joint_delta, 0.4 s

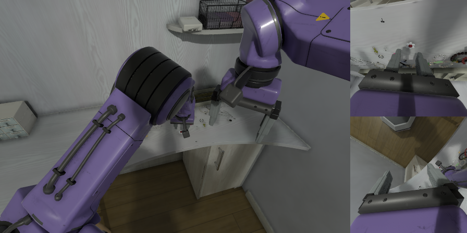R joints 142 4 69 79 109 109 -151, 421 52 329, 0 0 -100, 0 100 0, 94. L joints 133 -16 -13 94 31 -26 18, 608 279 50, 34 17 -93, -44 90 0, 41. Torso joints 630. Camera 123 41 602, 64 36 -68, 49 -87 0

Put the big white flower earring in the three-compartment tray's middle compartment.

R500500500501500500500500 L457507500484495533492500
